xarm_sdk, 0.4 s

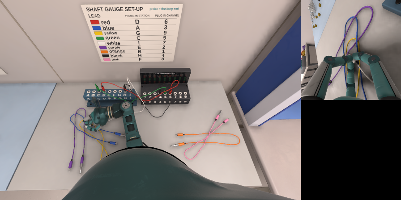R 476 254 878, 0 77 -64, 1 -64 -77, 3, tips 0 -3 147, 11 6 151, -12 7 152. Base. Camera 100 -14 1585, 55 -11 -83, -20 -98 0
arm.set_servo_cartesian([475.8, 253.7, 877.8, -129.8, -0.3, 0.1])
arm.set_gripper_position(17)
arm.move_thumb(0.0, -3.0, 146.8)
arm.move_index(11.1, 6.4, 151.2)
arm.move_middle(-11.8, 6.8, 151.6)
base.move(0.0, 0.0, 0.0)

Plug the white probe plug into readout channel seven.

arm.set_servo_cartesian([474.8, 253.8, 881.7, -129.9, 0.0, 0.2])
arm.set_gripper_position(0)
arm.move_thumb(0.0, -0.1, 145.1)
arm.move_index(-5.7, -2.9, 141.2)
arm.move_middle(5.0, -3.5, 141.4)
base.move(0.1, 0.0, 0.0)
